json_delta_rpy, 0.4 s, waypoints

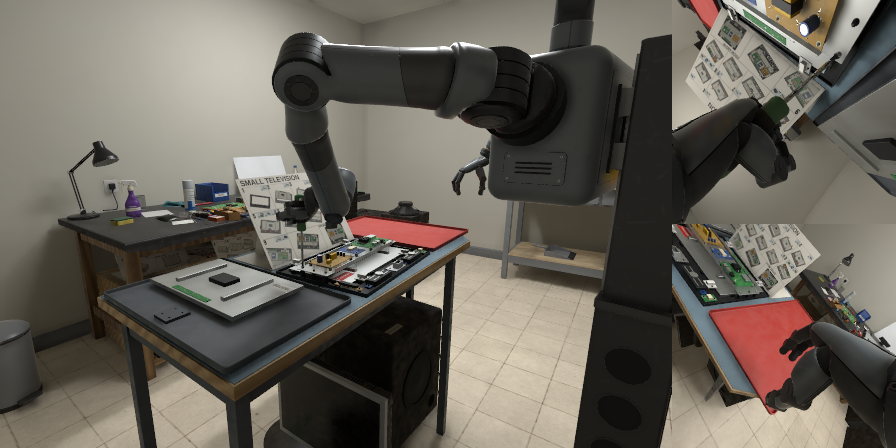R 469 -516 184, 0 0 -100, 84 54 0, 63, tips 16 7 123, 27 86 125, 6 86 125, -16 86 121. L 645 247 170, 69 68 -23, -58 72 38, 0, tips 23 -35 94, 25 -41 67, 6 -39 66, -13 -37 59. Base. Camera -165 803 370, 70 -68 -22, -70 -72 -1

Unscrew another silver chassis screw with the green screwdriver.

{"right": {"position": {"x": 0.3, "y": 0.3, "z": -0.2}, "rotation": {"roll": 0.0, "pitch": 0.1, "yaw": 0.0}, "thumb": {"thumb_x": 0.2, "thumb_y": 0.6, "thumb_z": 0.0}, "index": {"index_x": 0.2, "index_y": -0.7, "index_z": 0.0}, "middle": {"middle_x": 0.0, "middle_y": 0.6, "middle_z": -0.2}, "ring": {"ring_x": -0.3, "ring_y": 0.0, "ring_z": 0.0}}, "left": {"position": {"x": -16.4, "y": 14.2, "z": -0.4}, "rotation": {"roll": 0.2, "pitch": -0.5, "yaw": 18.5}, "thumb": {"thumb_x": 0.0, "thumb_y": -1.2, "thumb_z": -0.5}, "index": {"index_x": -0.1, "index_y": 0.2, "index_z": -1.2}, "middle": {"middle_x": 0.0, "middle_y": -1.8, "middle_z": -6.0}, "ring": {"ring_x": 0.0, "ring_y": -1.1, "ring_z": -0.9}}, "base": {"forward": 0.0, "left": 0.1, "turn_left": 0.0}}
